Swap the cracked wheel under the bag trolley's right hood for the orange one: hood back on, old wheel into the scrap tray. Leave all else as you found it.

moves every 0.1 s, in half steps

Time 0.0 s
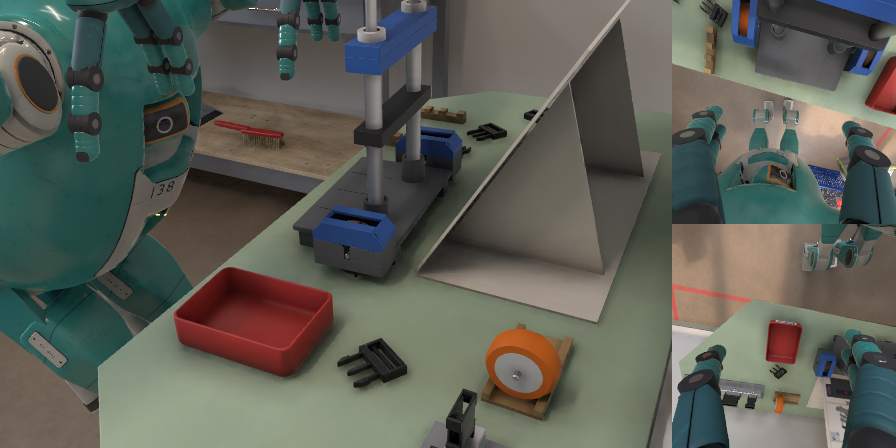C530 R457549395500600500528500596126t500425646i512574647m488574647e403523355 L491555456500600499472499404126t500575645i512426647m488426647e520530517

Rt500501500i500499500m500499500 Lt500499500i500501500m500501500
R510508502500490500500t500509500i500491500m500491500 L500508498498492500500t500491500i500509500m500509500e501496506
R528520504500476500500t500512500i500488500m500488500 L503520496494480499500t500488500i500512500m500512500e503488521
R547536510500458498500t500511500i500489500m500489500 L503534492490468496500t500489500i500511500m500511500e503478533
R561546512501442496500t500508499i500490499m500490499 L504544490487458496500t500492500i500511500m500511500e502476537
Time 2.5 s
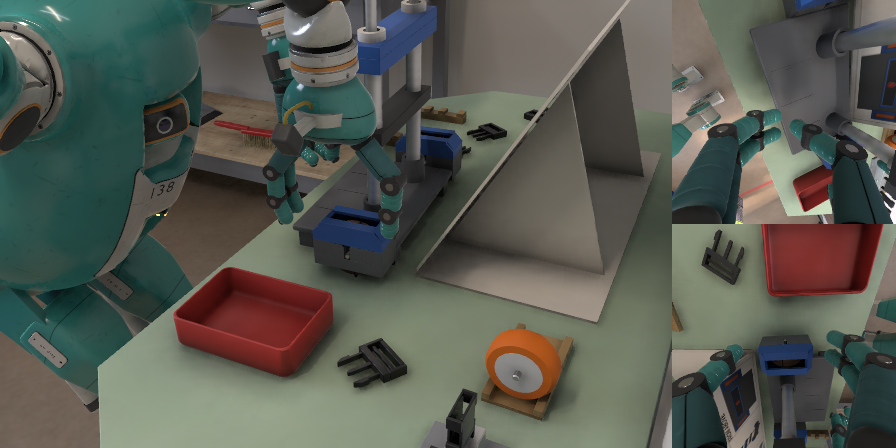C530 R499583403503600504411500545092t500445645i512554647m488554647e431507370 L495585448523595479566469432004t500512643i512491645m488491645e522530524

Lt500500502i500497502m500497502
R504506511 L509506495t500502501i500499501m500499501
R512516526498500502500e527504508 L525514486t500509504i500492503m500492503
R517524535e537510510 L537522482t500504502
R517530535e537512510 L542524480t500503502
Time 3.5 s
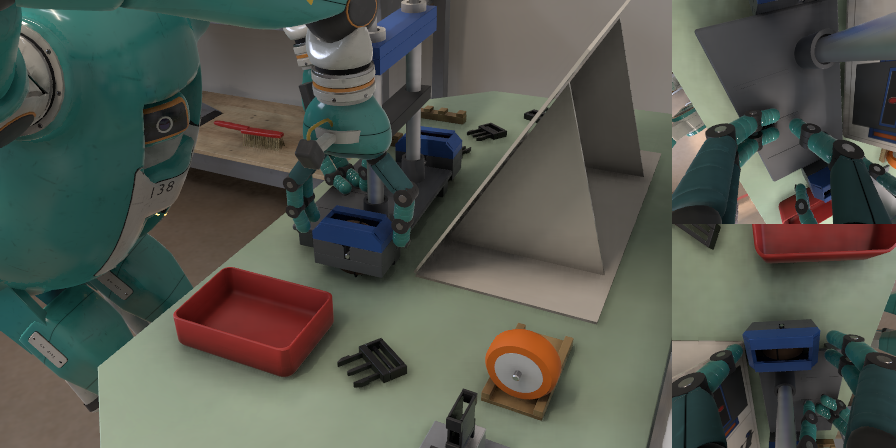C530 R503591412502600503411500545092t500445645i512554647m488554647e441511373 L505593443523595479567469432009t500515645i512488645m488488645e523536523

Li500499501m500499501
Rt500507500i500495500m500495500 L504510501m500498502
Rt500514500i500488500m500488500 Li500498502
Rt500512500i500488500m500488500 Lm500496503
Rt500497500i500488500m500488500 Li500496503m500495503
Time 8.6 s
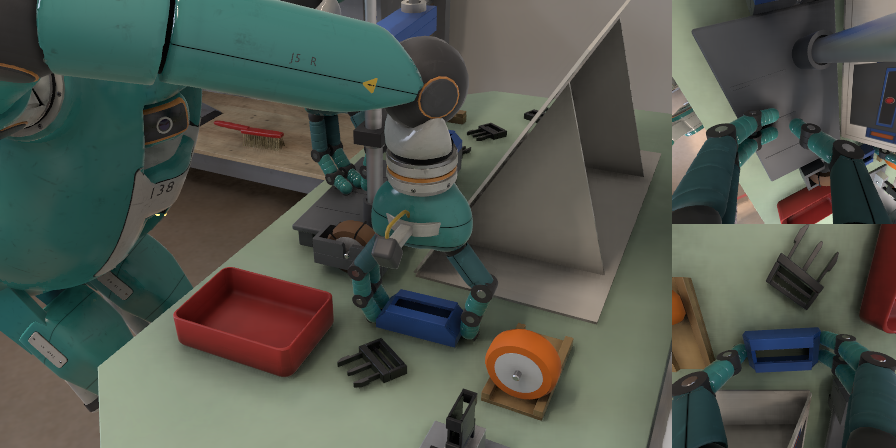C530 R518602386501600503411499545077t500451645i512545647m488545647e447522370 L505593442523595479567469433011t500515645i512487647m488486646e524536523

Rt500497500i500504500m500504500
Rt500493500i500510500m500508500
Ri500511500
Rt500497500i500512500
Ri500508500 Lm500489504
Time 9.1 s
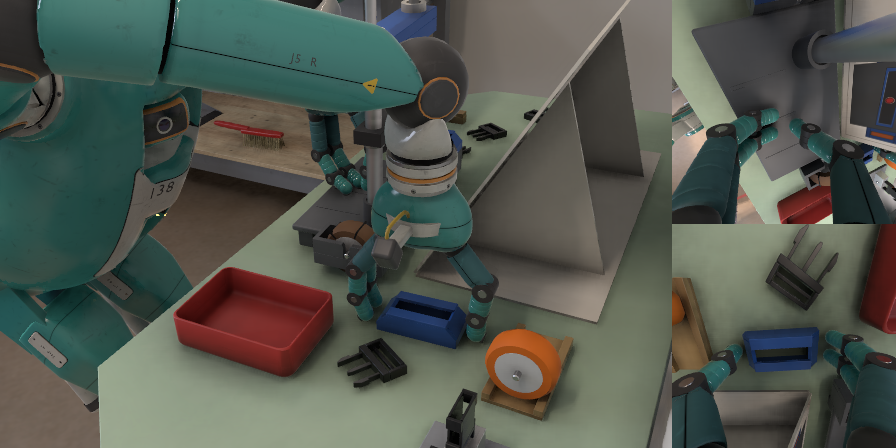C530 R518602386501600503410499545092t500444645i512555646m488553647e447522370 L505593442523595479567469433011t500515645i512487647m488486646e524536523

hold
R500502500
Ri500501500
Ri500500499
Ri500499500
Ri500498500
Rt500504501i500498501m500498500
Rt500507501i500495501m500495500
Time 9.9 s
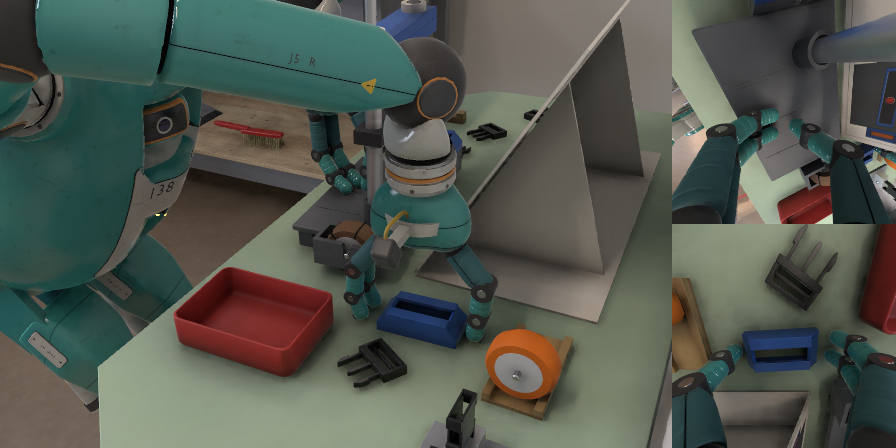C530 R518602386501600503411500545093t500445646i512557646m488553647e447522370 L505593442523595479567469433011t500515645i512487647m488486646e524536523

R502484500t500511500i500492501m500493500
R502458498t500509500
R496436501500510500500t500515499i500488500m500489500
R485430506502524502500t500522497i500482499m500482499
R476444508504544503500t500494500i500499500m500497500
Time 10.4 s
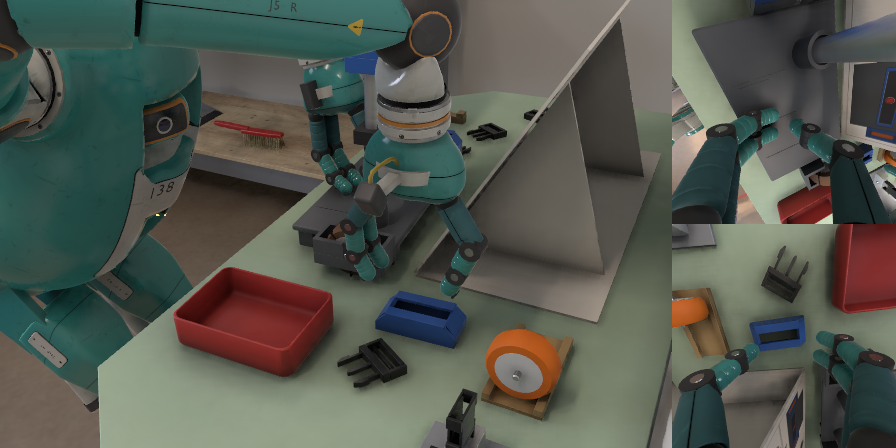C530 R516588387501600504417499556054t500467645i512540647m488537646e444518370 L505593442523595479567469433011t500515645i512487647m488486646e524536523

R470468511504564503500t500495501i500496500m500495500
R463488514503576505500t500500501i500495500m500495500
R460494520505578505500t500504500i500489500m500495500
R464496524505578505500t500505500i500495500m500495500 Li500491502
R467498527505578505500t500505500i500495500
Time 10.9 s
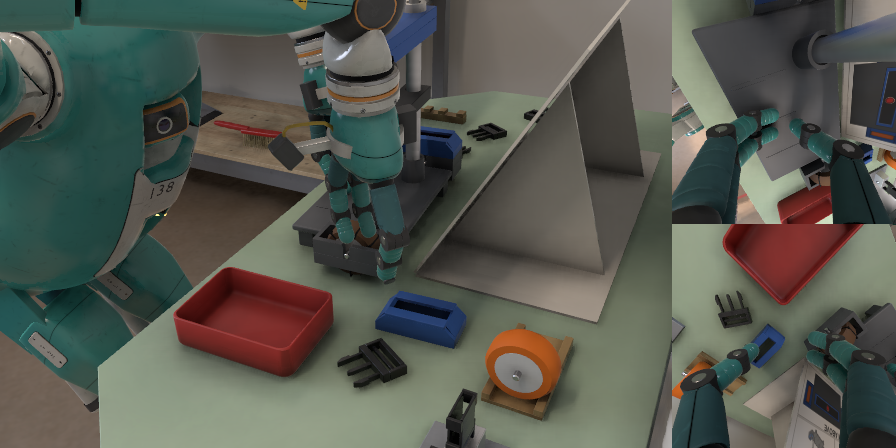C530 R506585392501600507473494596053t500463646i512534647m488533647e435514367 L505593442523595479567469433011t500515645i512486647m488487646e524536523

R471500532505578505500t500510498i500494499m500493499
R474500536506576503500t500519495i500486497m500486497 Li500492503
R478500535504570503500t500505499i500495499m500496499
R483500530503558505500t500495502i500503501m500504501 Lm500489505
R488502522504544503500t500490503 Li500493503
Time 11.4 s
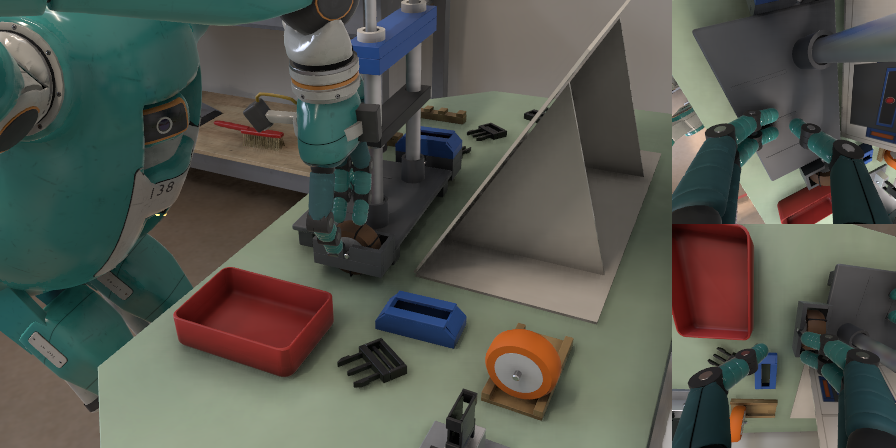C530 R499585401504600509535490593039t500472645i512528646m488528646e430511367 L505593443523595479567469433011t500515645i512486647m488487647e524536523

R492502515502528502500t500494501
R496502510502514500500i500502500
R499500504502506500500
Lm500488503
Li500494502
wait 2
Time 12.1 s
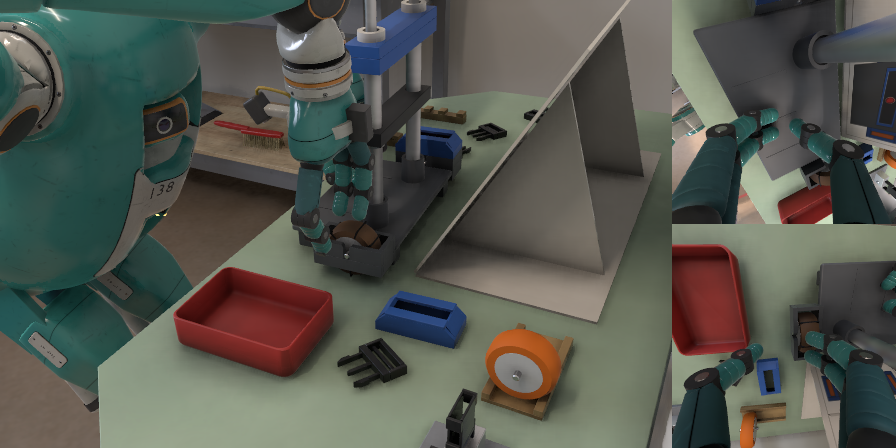C530 R498585403504599510545489589046t500468645i512531647m488531647e429511367 L505593443523595479567469433011t500515645i512486647m488487647e524536523

R511506518
R521510534
R519514531 Li500494502
R511520518 Lm500487503
R503524507500500500500
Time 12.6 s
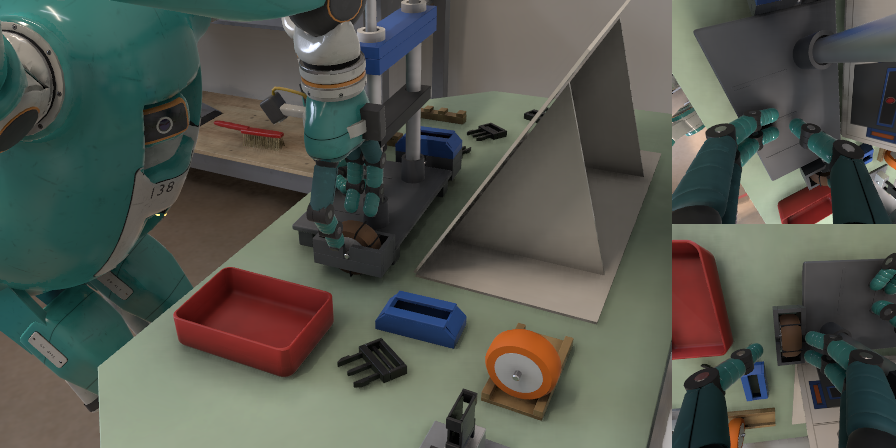C530 R502588409504599509544490589046t500468645i512531647m488531647e435509371 L505593443523595479567469433011t500515645i512486647m488487647e524536523

R500522500 Li500495502
R500514500
hold
hold
Rt500504500i500495500m500496500
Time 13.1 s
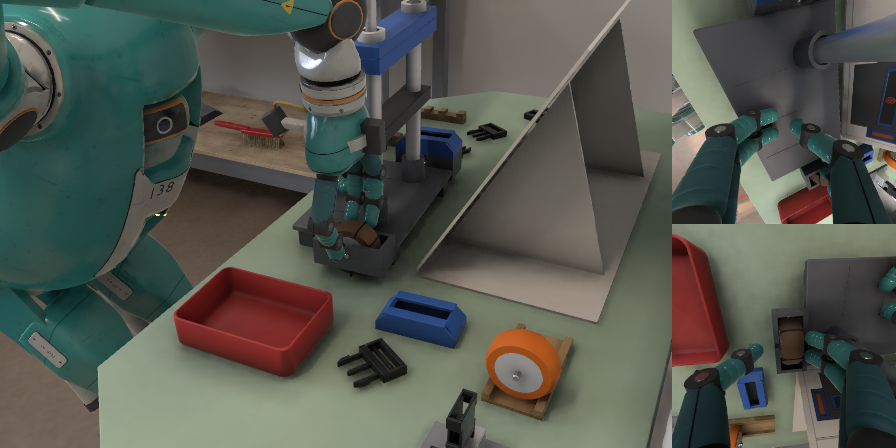C530 R502591409504599509544490589046t500468645i512531647m488531647e436509371 L505593443523595479567469433011t500515645i512486647m488487647e524536523

Rt500505500m500495500
Ri500495500m500495500 Li500496502
Rt500505500i500495500m500495500
Rt500505500i500495500m500498500
Rt500505500i500499500m500500499
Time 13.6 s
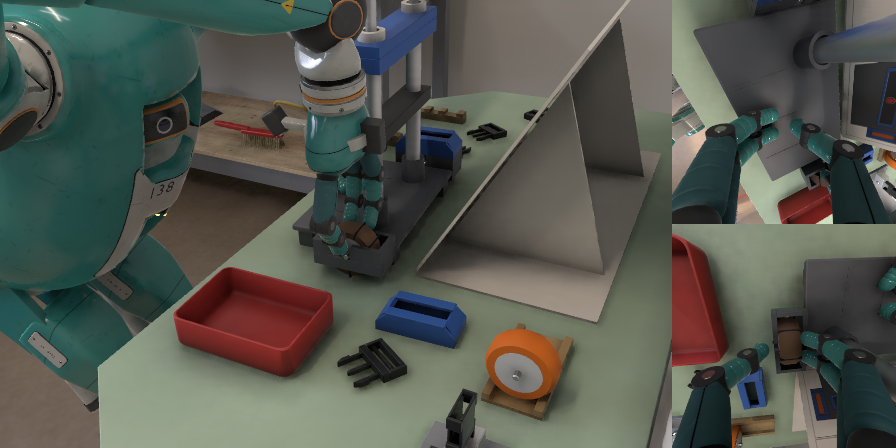C530 R502591409504599509544490589033t500476645i512526647m488526647e436509371 L505593443523595479567469433011t500515645i512486647m488487646e524536523

Rt500505500m500500499
Rt500505500
Rt500505500
Rt500505500m500501500
Rt500505500
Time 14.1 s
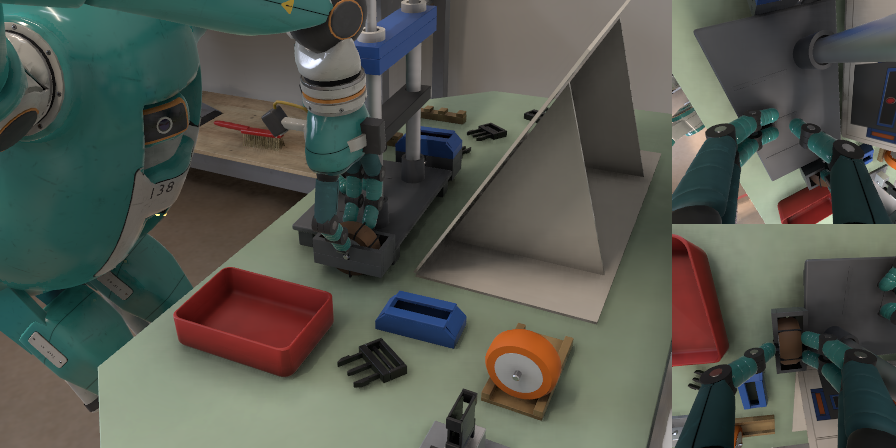C530 R502591409504599509544490589027t500483645i512527647m488527646e436509371 L505593443523595479567469433011t500515645i512486646m488487646e524536523

Rt500505500 Li500497503
Rt500505500
Rt500505500
Rt500505500
Rt500503499i500495499m500497500 Li500495502
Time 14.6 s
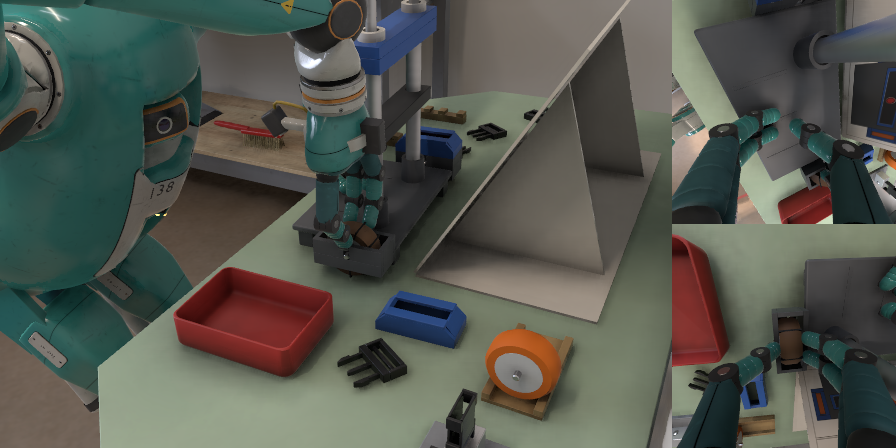C530 R502591409504599509544490589021t500489646i512527647m488528646e436509371 L505593443523595479567469433010t500515645i512488647m488487647e524536523

Rt500509495i500489497m500491498
Rt500515491i500483495m500486496
Rt500517491i500483495m500486496
Ri500483495m500486496 Li500494501
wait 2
R500490498
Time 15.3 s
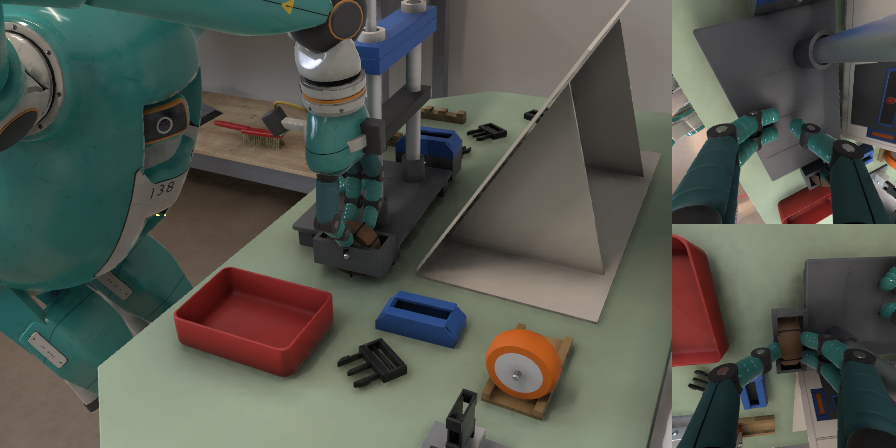C530 R502591409504599509544490589018t500490644i512525647m488525646e436509371 L505593443523595479567469433011t500515645i512487647m488486646e524536523

R500480498502500498500 Li500494502
R501478496507500495500 Lm500488504
R499480494511500496500
R497472493511500496500
R497462493509500495500
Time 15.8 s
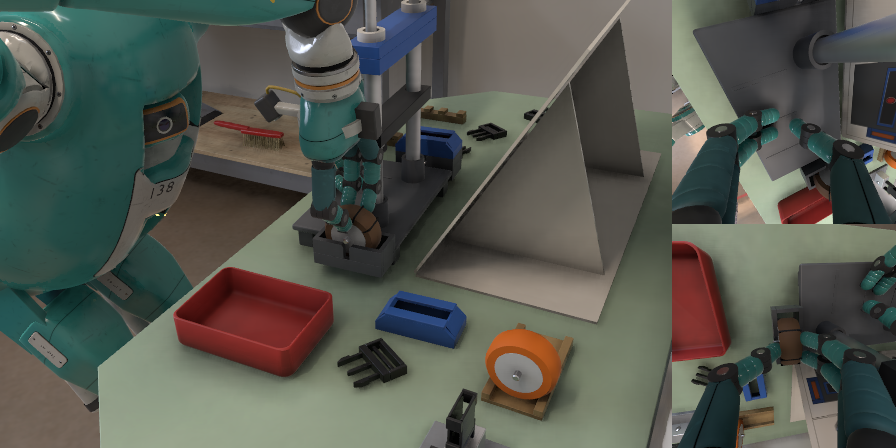C530 R501585408507598516544482588018t500490644i512525647m488525646e431510368 L505593443523595479567469433011t500515645i512487646m488486646e524536524

R497462493507498497500
R499470494506500499500
R501482496504500499500
Lm500488505
R500500500
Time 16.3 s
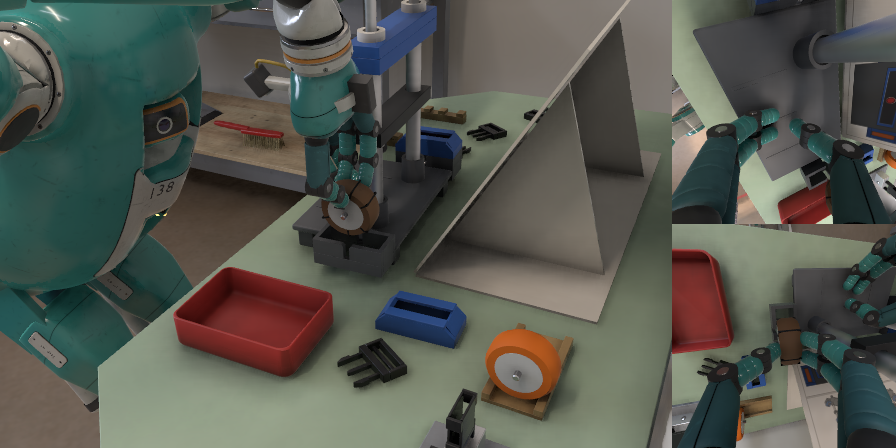C530 R501578408510597520543478587018t500490644i512525647m488525646e427511366 L505593443523595479567469433011t500515645i512487647m488486647e524536524

hold
Lm500488504
hold
R499500496
R485500481498500502500
R464500462493502503500
R439502437491502505500
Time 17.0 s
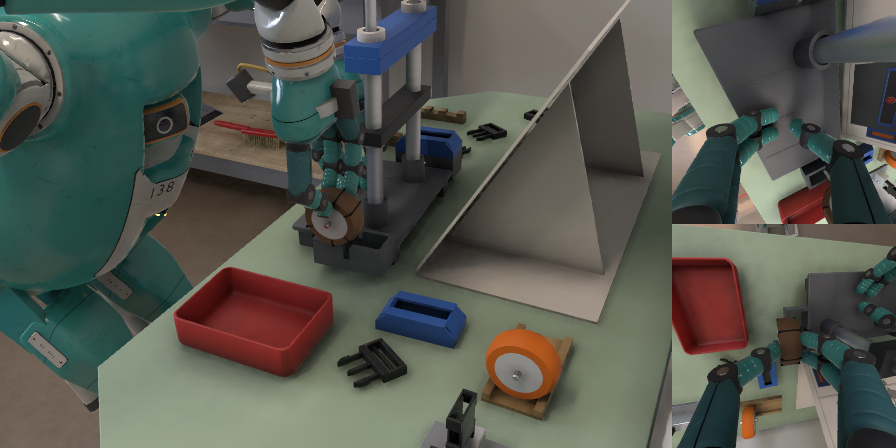C530 R495578402508598517544481588018t500490644i512525647m488525646e423513363 L505593443523595479567469433011t500515645i512486647m488487647e524536524

R423506423491502507500
R419512422489502506500
R426520431489500506500
R453538454
R481552479
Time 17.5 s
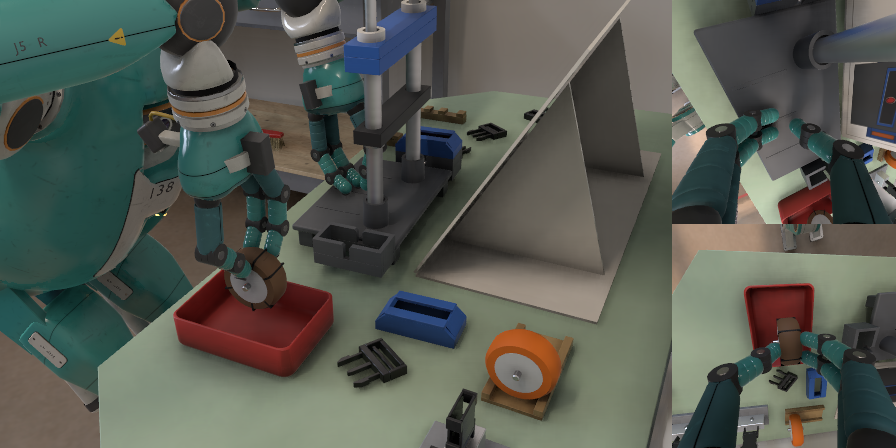C530 R478584385505599510545489588018t500490644i512525647m488525646e405531352 L505593443523595479567469433011t500515645i512486647m488487647e524536524

R495546493
R500532500t500512495i500488497m500490498 Li500495502
Rt500504498i500496499m500496499
R500504500t500499500i500501500m500501500
Rt500498500i500502500m500502500
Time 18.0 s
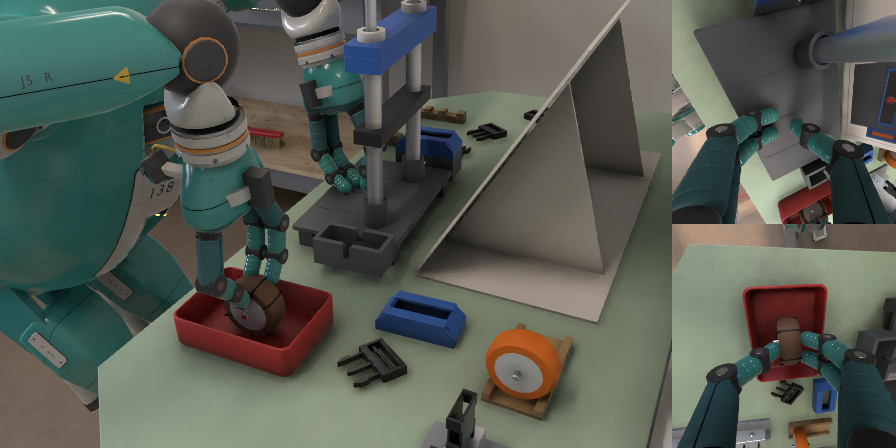C530 R477590385504599510545489589021t500488645i512526647m488526646e405533352 L505593443523595479567469433011t500515645i512486647m488487647e524536524

Rt500497500i500503500m500504500
Rt500496500i500504500m500504500
Rt500481500i500511500m500512500 Li500496501
Rt500481501i500509500m500510501
Rt500485500i500504500m500505500
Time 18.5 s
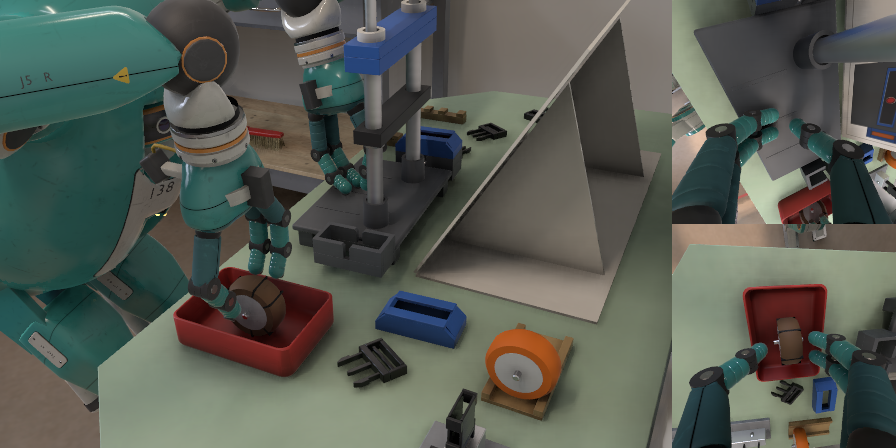C530 R477590385504599510545489589049t500470646i512536647m488537647e405533352 L505593443523595479567469433011t500515645i512486647m488487647e524536524

Ri500498500m500499500
Rm500496500 Lm500488504
Rt500499500i500498500
hold
hold
R504474499m500499500
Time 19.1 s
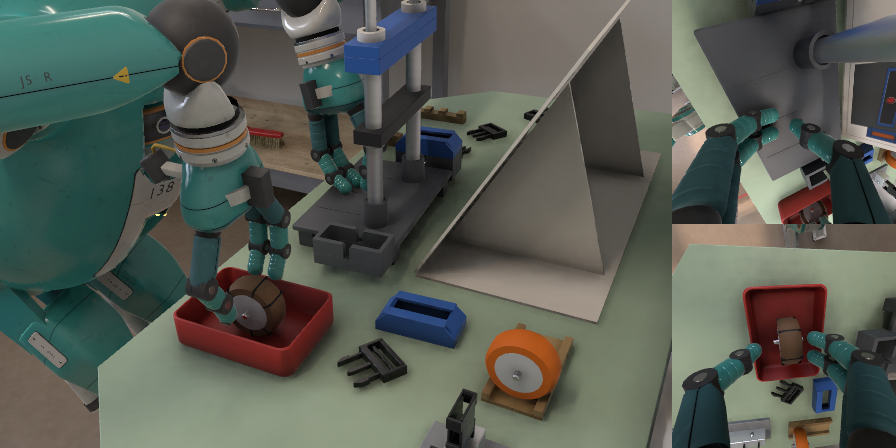C530 R477590385504599510545489589050t500466645i512533647m488534647e405533352 L505593443523595479567469433011t500515645i512486647m488487647e524536524

R511450496498500498500t500504500i500495500m500496500
R539452486495500491500t500505500m500495500 Li500497502
R569468475493498483500i500495500m500495500
R590486468492496476500t500505499i500496499m500496499
R599498463490496472500t500501500i500499500m500498500 Lm500488503
